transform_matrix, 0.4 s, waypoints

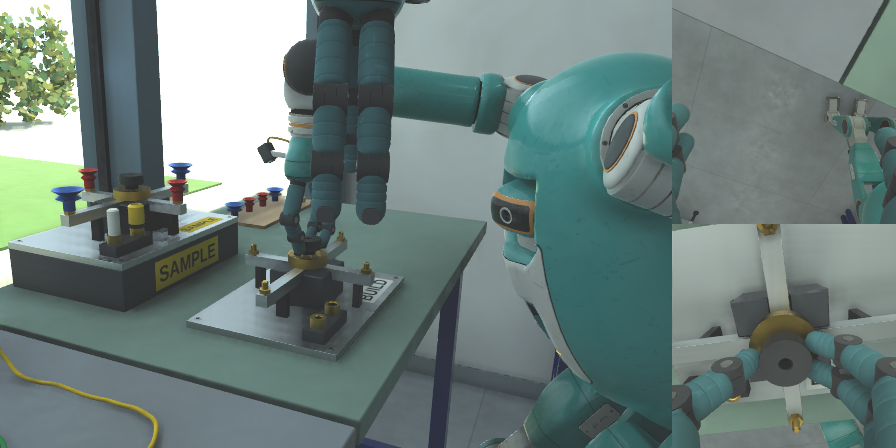R 450 55 916, 0 -1 -100, -42 -91 1, 31, tips 0 -25 145, 12 23 146, -12 23 147. L 392 465 1088, 0 0 -100, 0 -100 0, 126, tips 0 75 145, 12 -74 147, -12 -74 147. Base. Camera 390 827 1150, 3 -96 -26, -100 -4 3
right matrix: 0.909 -0.418 -0.002 0.450 -0.418 -0.908 -0.010 0.055 0.002 0.009 -1.000 0.916; gripper: 0.031; thumb: 0.000 -0.025 0.145; index: 0.012 0.023 0.146; middle: -0.012 0.023 0.147
left matrix: 1.000 0.001 0.000 0.392 0.001 -1.000 0.000 0.465 0.000 0.000 -1.000 1.088; gripper: 0.126; thumb: 0.000 0.075 0.145; index: 0.012 -0.074 0.147; middle: -0.012 -0.074 0.147
base: 0.000 0.000 0.000

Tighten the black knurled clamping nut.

right matrix: 0.279 -0.960 -0.013 0.451 -0.960 -0.279 -0.006 0.055 0.002 0.014 -1.000 0.916; gripper: 0.008; thumb: 0.000 -0.006 0.138; index: 0.012 0.009 0.142; middle: -0.012 0.008 0.141
